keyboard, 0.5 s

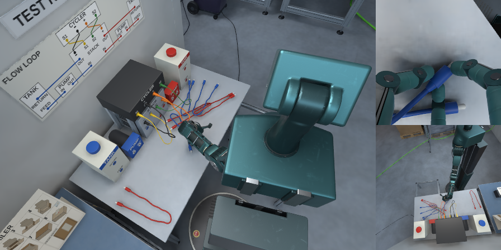R -15 1218 582, 17 97 -17, -27 -12 -95, 23, tips 0 -15 152, 23 13 153, -15 9 152. Base. Camera 2055, -6 86 50, 100 6 0

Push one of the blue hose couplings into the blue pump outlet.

> a10 r4 s15 e3 x20 thumb 0 3 -3 index -8 -4 -4 middle 4 -3 -3
